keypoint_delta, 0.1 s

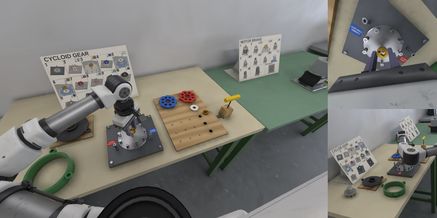R -141 473 336, 0 100 -1, -40 0 -92, 31. Base. Camera 535, 0 72 70, 100 0 0

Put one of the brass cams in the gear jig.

R500508500488499472512499528 B500500500
